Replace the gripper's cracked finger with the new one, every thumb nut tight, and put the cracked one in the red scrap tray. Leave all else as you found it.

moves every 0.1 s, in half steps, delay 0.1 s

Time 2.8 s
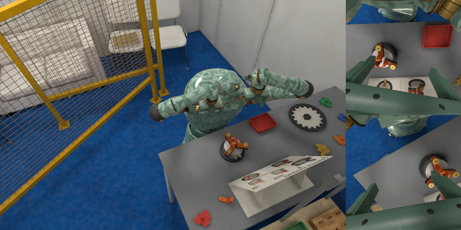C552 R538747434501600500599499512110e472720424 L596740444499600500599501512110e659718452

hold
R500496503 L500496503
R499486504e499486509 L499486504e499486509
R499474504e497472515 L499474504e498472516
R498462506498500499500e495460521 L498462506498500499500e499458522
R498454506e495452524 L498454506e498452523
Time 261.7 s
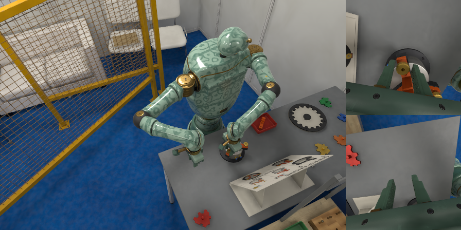C552 R513764376501600500455500589035e453721415 L569789403500600500449500586034e618718453

L500498500501390498500
L499498502503390500500
L500498500501390498500
L502498501501390498500
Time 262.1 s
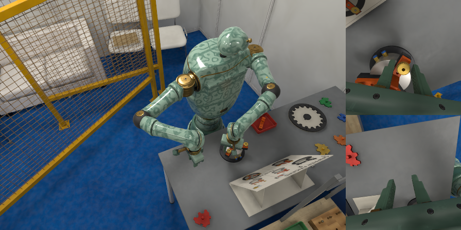C552 R513764376501600500455500589035e453721415 L569789403500600500403500523034e618721453

L502500501501390498500e504518501
L499500502500390500500
L499500502500390500500
L499498502501388498500
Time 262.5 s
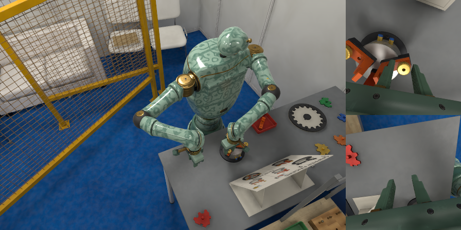C552 R514764376501600500455500589035e453721415 L569789403500600500415500447034e619724453

L500498500503390500500
L500498500503390500500
L502500501501388498500
L502500501501390498500
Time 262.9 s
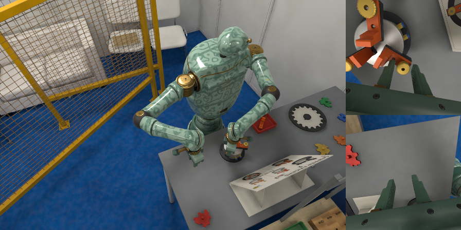C552 R513764376501600500455500589035e453721415 L569789403499600500479500402034e619726453

L499498502501390498500
L499498502500406500500
L499500502500446500500
L502500501
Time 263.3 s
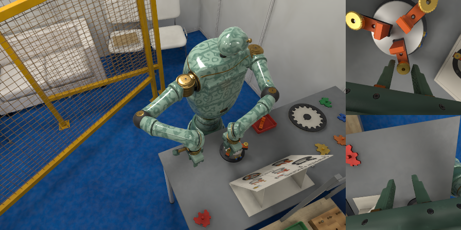C552 R513764376501600500455500589035e453721415 L569789403500600500551500414034e620729453

hold
L500498500500500500486
hold
hold
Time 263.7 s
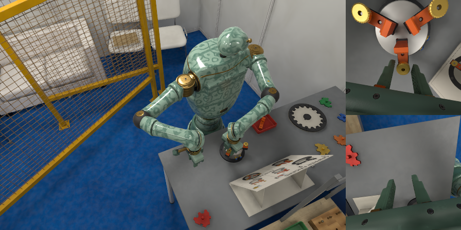C552 R513764376501600500455500589035e453721415 L569789403500600500558500419029e620729453

hold
L500498500500518500500
L500500500500558500500
L500500500499594502500
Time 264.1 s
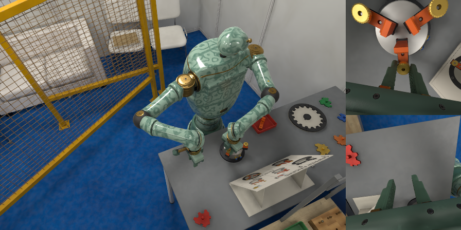C552 R514764376501600500455500589035e453721415 L569789403500600500555500416025e619729453

L500500500497608500500
L500500500497610500500
L500500500497610500500
L500500500497612500500e500494500
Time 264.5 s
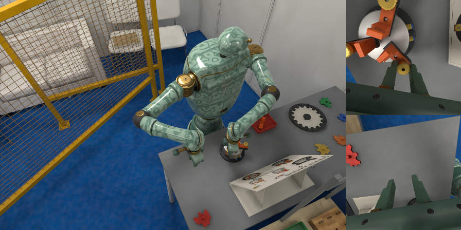C552 R514764376501600500455500589035e453721415 L569789403500600500486500401025e619725453

L500500500497610500500
L499500502499610502500
L500500503499610502500
L500500503499612502500
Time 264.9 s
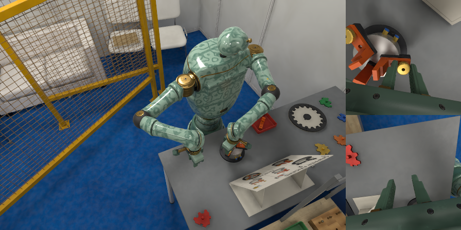C552 R513764376501600500455500589035e453721415 L569789403500600501420500440025e619723453

L500500503499610502500
L500500503499610502500
L500500503499610502500
L500500503499610502500
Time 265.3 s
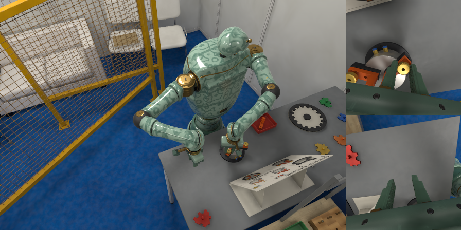C552 R513764376501600500455500589035e453721415 L569789403500600501401500516025e618721453

L500500503499610502500
L500500503499610502500
L500500503499610502500
L500500503499610502500
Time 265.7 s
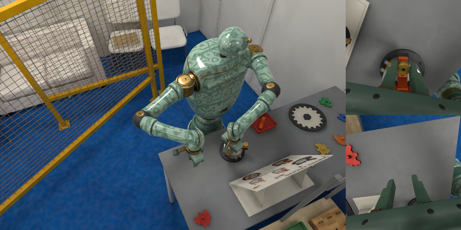C552 R513764376501600500455500589035e453721415 L569789403500600500442500581025e618719453

L500500503499612502500
L500502503499612502500
L500502503499610502500
L500502503497612500500e503502500
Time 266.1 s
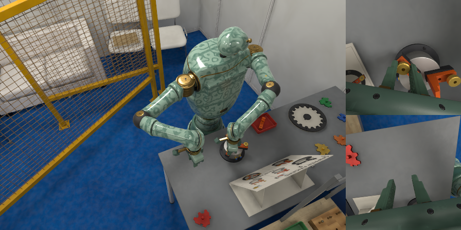C552 R513764376501600500455500589035e453721415 L569789403500600501517500599025e617717453

L500502503497610500500
L500500503499610502500
L500502503500610500500
L500502503499594502500
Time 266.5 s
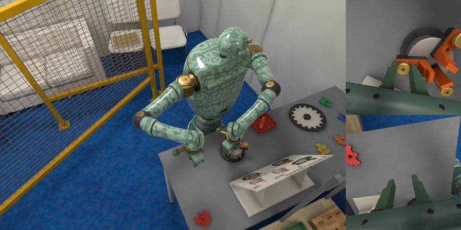C552 R514764376501600500455500589035e453721414 L569789403500600500582500557025e617716453

L500500503499554502500
L500500503500518500500
hold
hold
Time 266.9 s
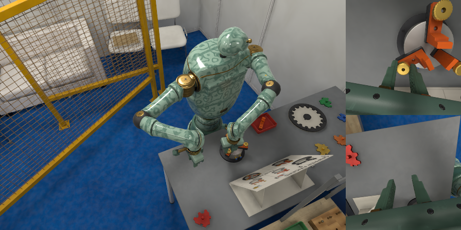C552 R513764376501600500455500589035e453721415 L569789403500600500599500516025e617716453

L500500503500500500510
hold
hold
L500500500
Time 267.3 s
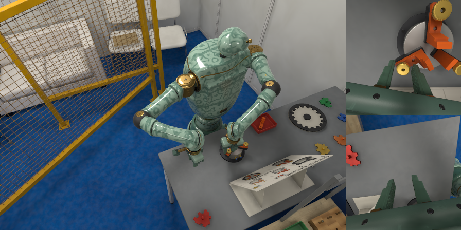C552 R513764376501600500455500589035e453721414 L569789403500600500599500516035e617716453

L500500500500482500500
L500500500501442498500
L500498500501408498500
L499498502500392500500
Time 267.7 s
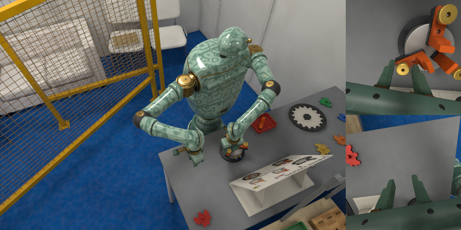C552 R514764376501600500455500589035e453721414 L569789403500600500594500533035e617716453

L499498502500390500500
L502500501503390500500
L500500500503390500500
L500498500501390498500
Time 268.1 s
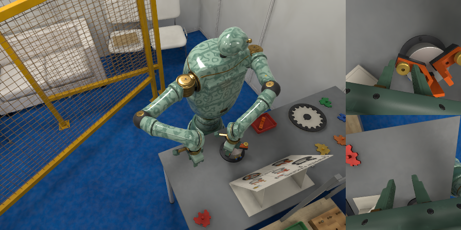C552 R514764376501600500455500589035e453721414 L569789403500600500544500590035e617717453

L500498500498390499500e507512500
L500498503500390500500
L500500503500388500500
L500500500501390498500
